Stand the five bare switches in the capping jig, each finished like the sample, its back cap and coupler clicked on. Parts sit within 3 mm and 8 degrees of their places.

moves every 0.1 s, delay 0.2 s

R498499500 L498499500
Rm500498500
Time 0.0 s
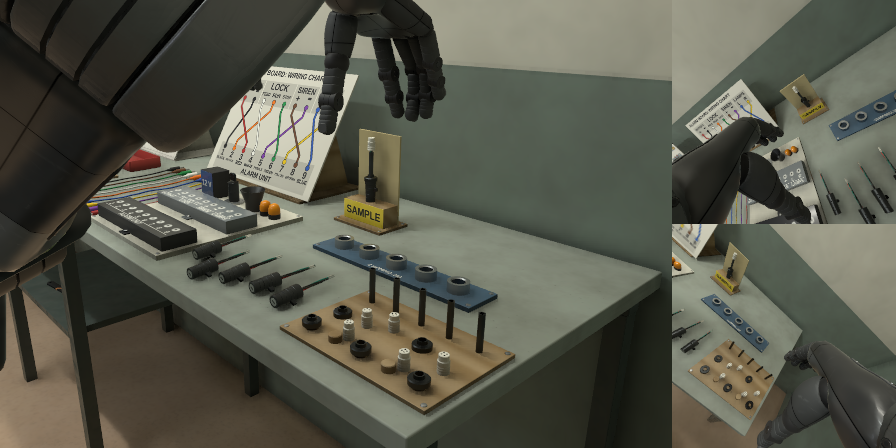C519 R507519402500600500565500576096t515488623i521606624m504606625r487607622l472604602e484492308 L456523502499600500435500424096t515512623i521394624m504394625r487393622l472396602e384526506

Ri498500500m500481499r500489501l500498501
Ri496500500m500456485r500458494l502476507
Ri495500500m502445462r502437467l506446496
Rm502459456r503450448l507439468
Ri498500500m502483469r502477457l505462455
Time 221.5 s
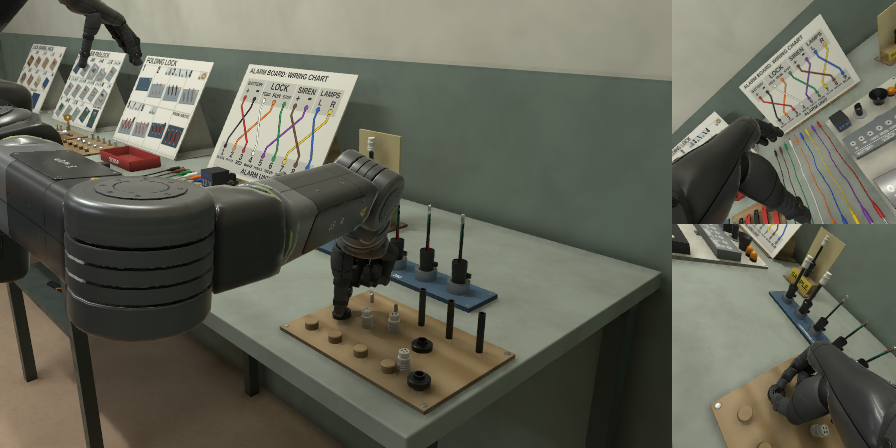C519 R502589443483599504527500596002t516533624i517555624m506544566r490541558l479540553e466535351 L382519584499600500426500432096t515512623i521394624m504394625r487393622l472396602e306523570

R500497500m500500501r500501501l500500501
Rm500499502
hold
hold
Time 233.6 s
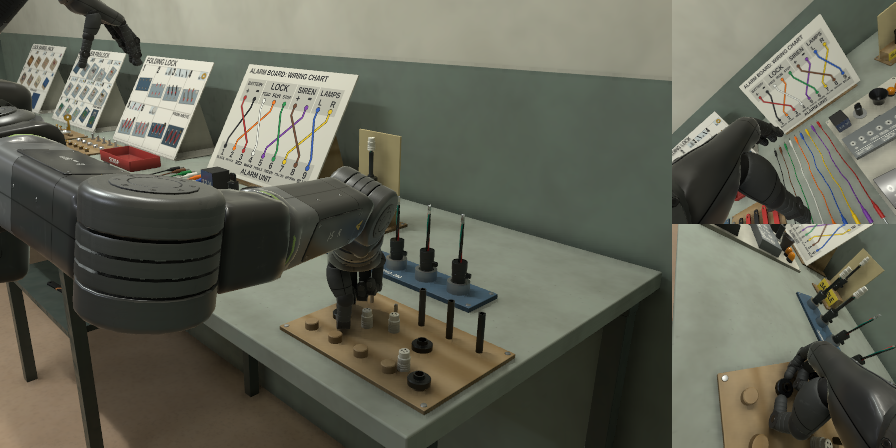C519 R502596443500600500502500600013t517526606i518565607m506544574r490540566l479539560e467535352 L382519584499600500426500432096t515512623i521394624m504394625r487393622l472396602e306523570

R500494500t500503499i500496499m500500497r500500497l501501497
R500492501i501496499m500500497r500500497l500500497
R499491501i501495499m500500497
R499490500m500500497r500500497l500500498
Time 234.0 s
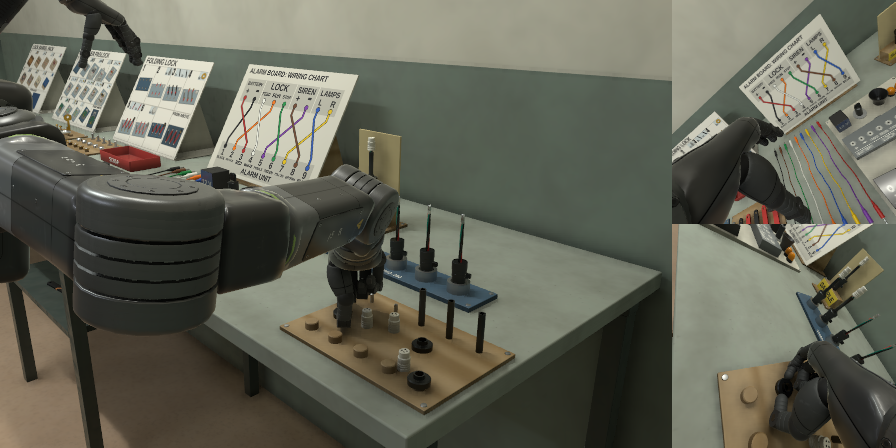C519 R502595443500600500501500600012t517528606i518565607m506544571r490540563l479539557e467535352 L382519584499600500426500432096t515512623i521394624m504394625r487393622l472396602e306523570

R500491499m500500497r500500497l500501498
R500493500
R500495500m500501497r499501498l500501499
R499496500
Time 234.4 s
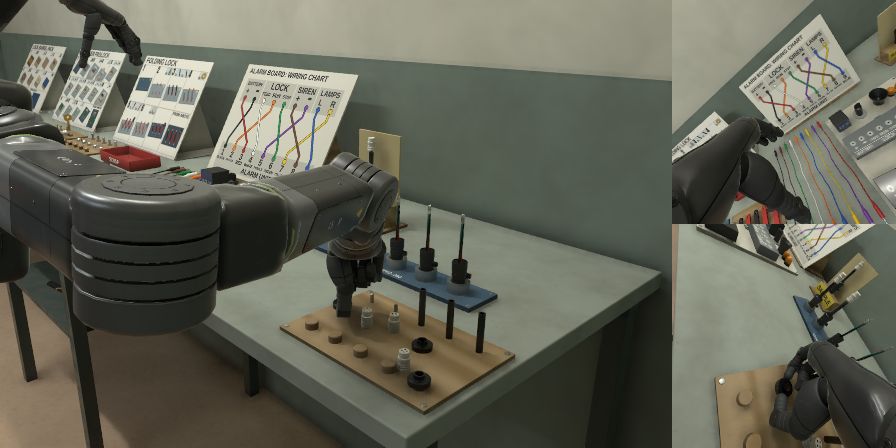C519 R502591443500600500501500600011t517528606i518565608m506544567r491540560l479540554e467534352 L382519584499600500426500432096t515512623i521394624m504394625r487393622l472396602e306523570

R499497500
Rr500502499l500501499
hold
hold
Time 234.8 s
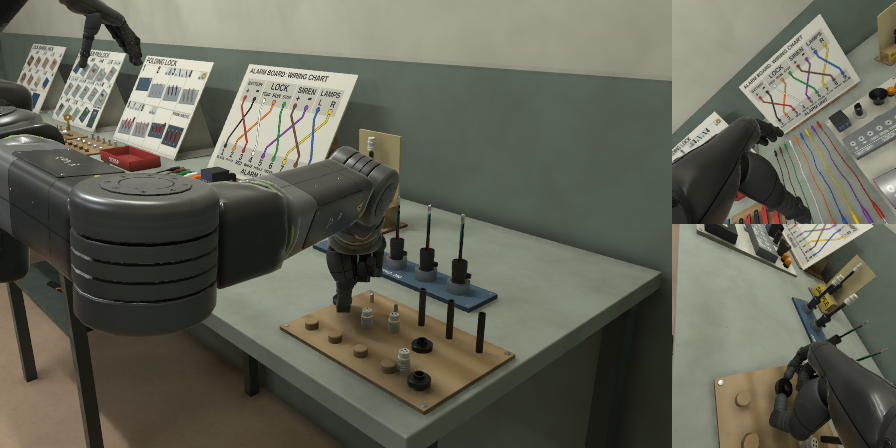C519 R502590443500600500501500600012t517528606i518565608m506545564r490541558l479541553e467534352 L382519584499600500426500432096t515512623i521394624m504394625r487393622l472396602e306523570

R498499499
R496499497
R493500494
R491500493499500501500
R489499492
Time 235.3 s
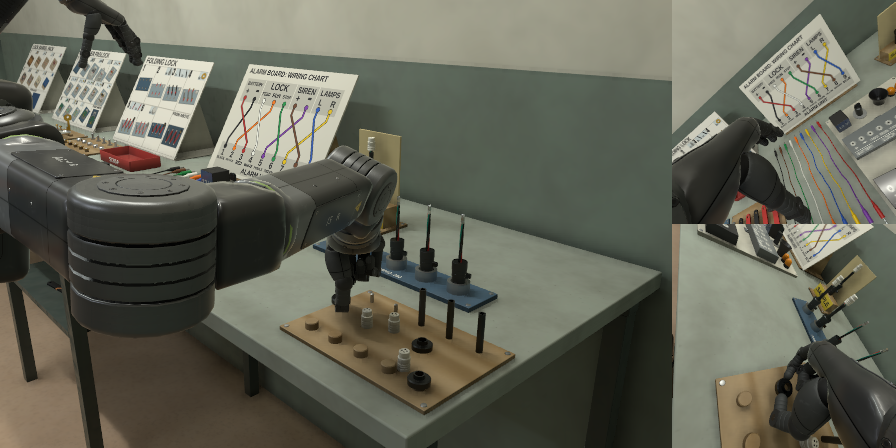C519 R502590442500600500501500600012t517528606i518565608m506545564r490543557l478542552e466535351 L382519584499600500426499432096t515512623i521394624m504394625r487393622l472396602e306523570

R489498492
R489499492499500500500
R490499492e492505493
R490499492499500501500
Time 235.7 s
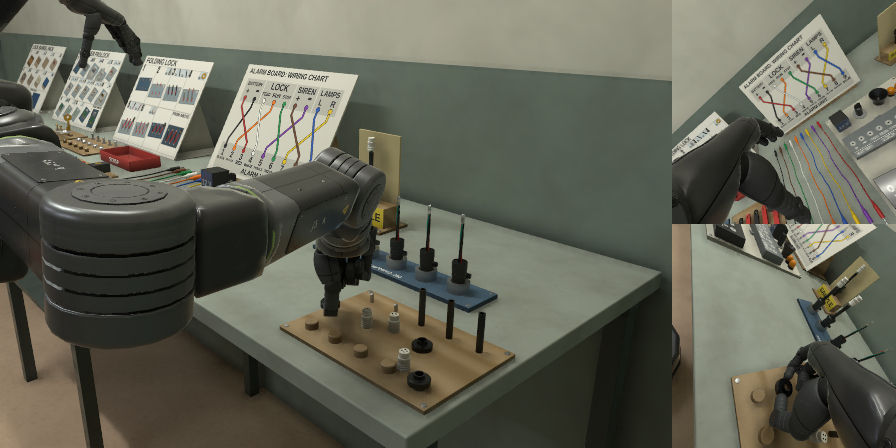C519 R498590439499600499501501600012t517528606i518565608m506545564r490543557l478542552e463535348 L382519584499600500426500432096t515512623i521394624m504394625r487393622l472396602e306523570

R491499492
R492502494
R494505495
R497507498
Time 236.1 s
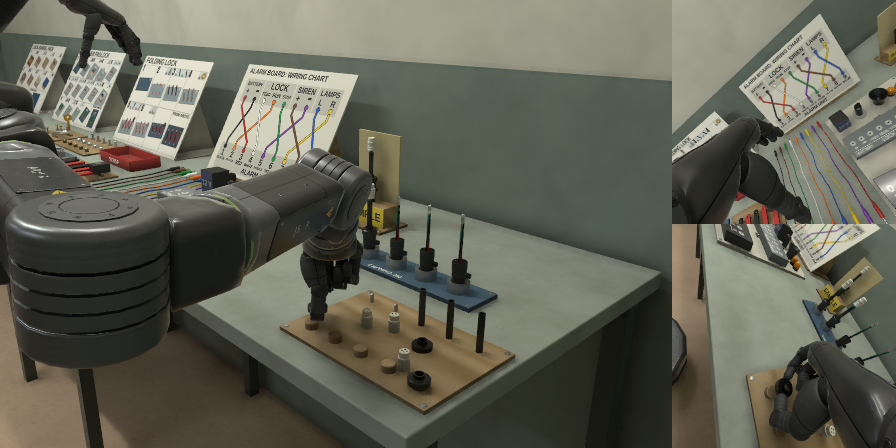C519 R494590436499600498502502600012t517528606i518565608m506545564r490543557l478542552e459536346 L382519584499600500426500432096t515512623i521394624m504394625r487393622l472396602e306523570

R498507499
R499506500
R500504500
R500502500
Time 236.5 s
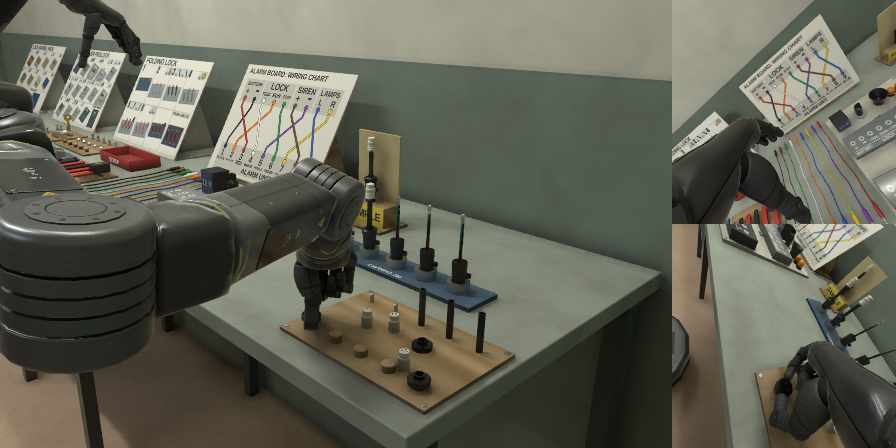C519 R492592435499600498502502600012t517528606i518565608m506545564r490543557l478542552e458536345 L382519584499600500426500432096t515512623i521394624m504394625r487393622l472396602e306523570

hold
hold
Rt500502499i500496498
Rt500501500i500499500
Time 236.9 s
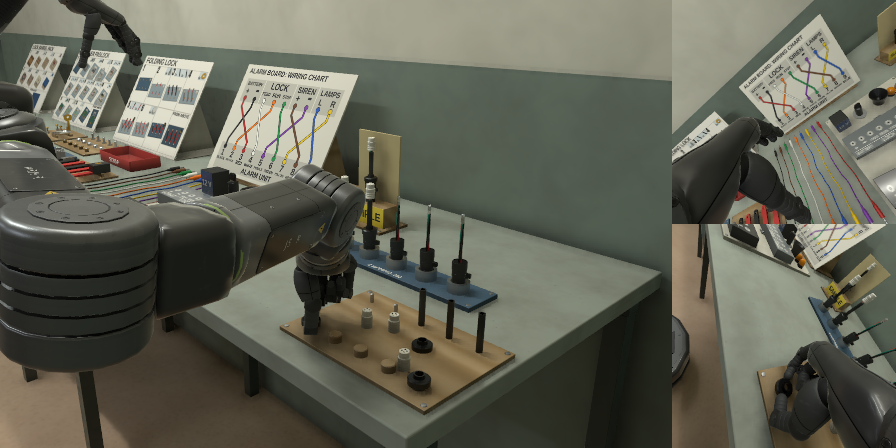C519 R492594435499600498501502600012t517528606i518565608m506545564r490543557l478542552e458536345 L382519584499600500426500432096t515512623i521394624m504394625r487393622l472396602e306523570

Rt500499500i500501500
Rt500498500i500502500
Rt500497500i500502500
Rt500497500i500503500
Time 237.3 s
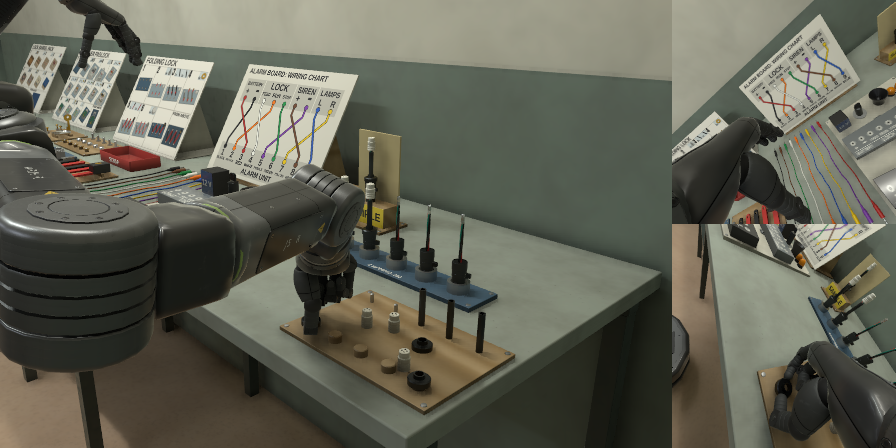C519 R492594435499600498501502600013t517527607i518565608m506545564r490543557l478542552e458536345 L382519584499600500426500432096t515512623i521394624m504394625r487393622l472396602e306523570

Rt499493500i499507500m500499504r500498503l500498502
Rt498492500i499509500m500499507r500498504l500498503
Rm500499507r500499504l501497504
Rt500497500m500500505l501499505
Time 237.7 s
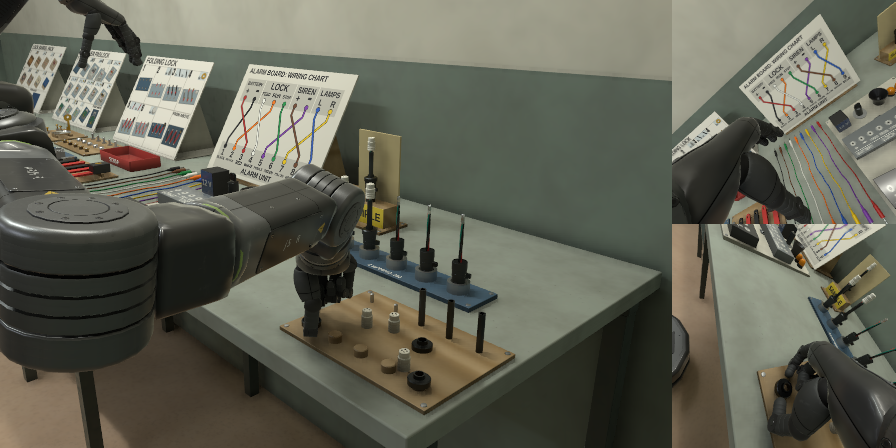C519 R492594435499600498502502600021t517522607i517571608m506544567r490541559l478540553e458536345 L382519584499600500426500432096t515512623i521394624m504394625r487393622l472396602e306523570

Rm500500503r500500502
Rm500500502r500500502l500501503
Rr500500502
Rr500500502l500500501
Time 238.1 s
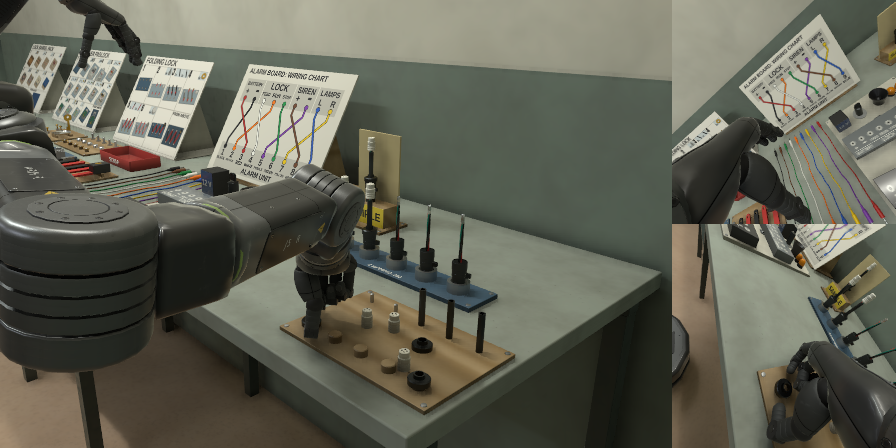C519 R492594435499600498502502600028t516517607i516576608m506543573r490541563l479539558e458536345 L382519584499600500426500432096t515512623i521394624m504394625r487393622l472396602e306523570

Rr500500502
R500498500
R500497500r500499501
R500495500500503502500
R500494500501506504500
R500494500502510506500
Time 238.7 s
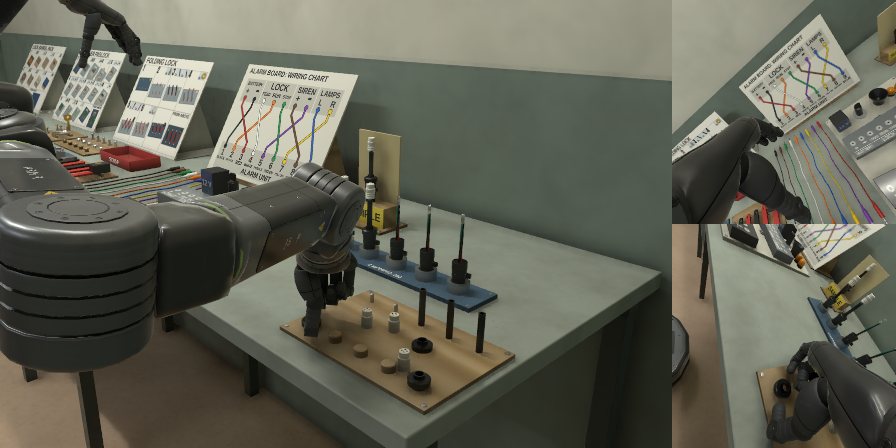C519 R492593435498600498502502600028t516517607i516576608m506543574r490540566l479539559e458536345 L382519584499600500426500432096t515512623i521394624m504394625r487393622l472396602e306523570

R501495500502513507500
R501496499502513507500
R500497499502511506500
R500498499501508505500
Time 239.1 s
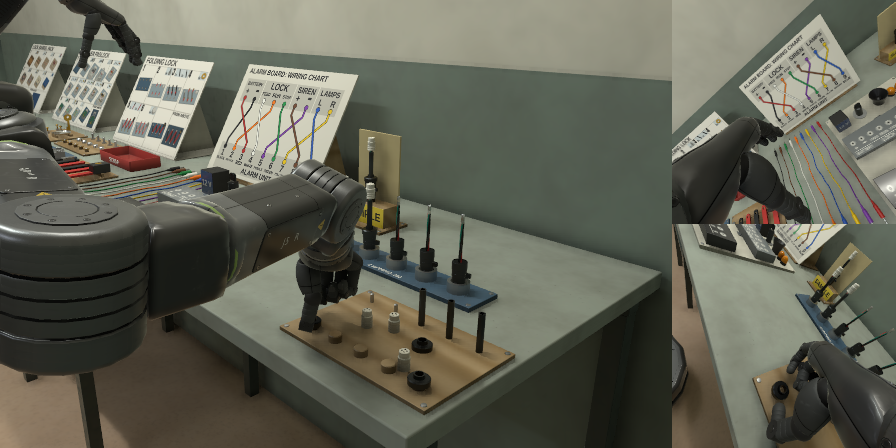C519 R492591435489599501517501599028t516517607i516576608m506543574r490540566l479539559e457536344 L382519584499600500426500432096t515512623i521394624m504394625r487393622l472396602e306523570

R500498499501505503500
hold
R500499500500501500500
hold
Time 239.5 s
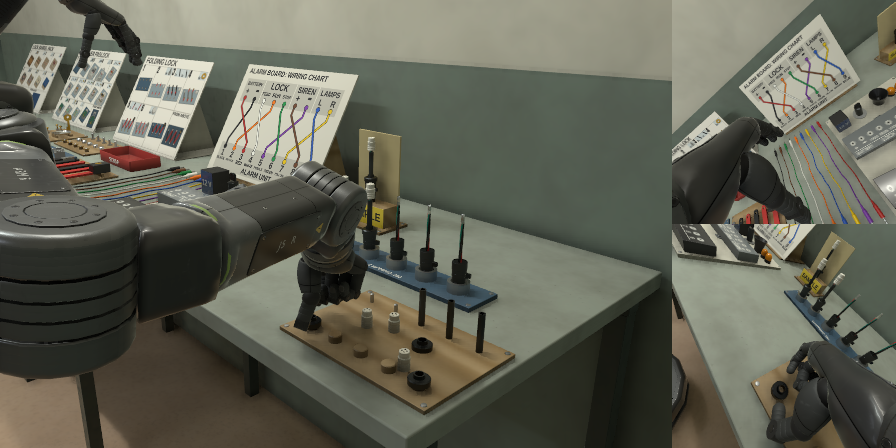C519 R492591434484599505527500596028t516517607i516576608m506543574r490540566l479539559e455536343 L382519584499600500426500432096t515512623i521394624m504394625r487393622l472396602e306523570

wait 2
Rt500500501i499501502
Rt501496508i498507509
Rt501487515i498518515
Rt499477515i500523513
Rt499476508i501517506
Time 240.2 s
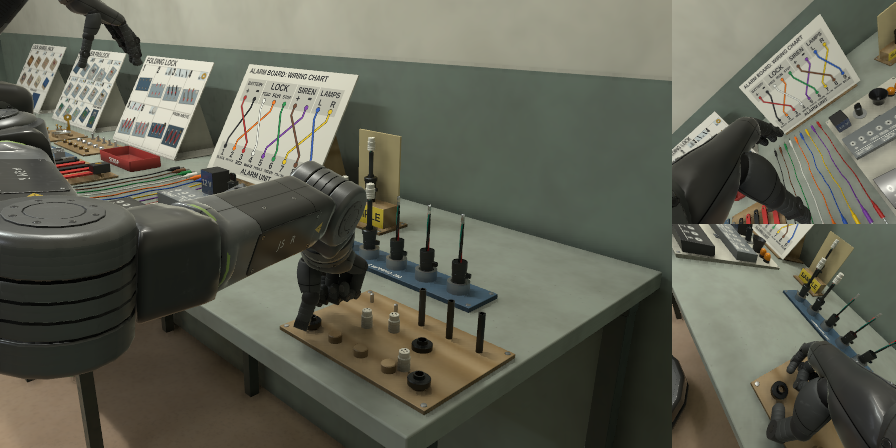C519 R492591435484599504527500596030t516516609i515579612m506543574r490540566l479539559e455536343 L382519584499600500426500432096t515512623i521394624m504394625r487393622l472396602e306523570

hold
Rt499493499i500504499
hold
hold
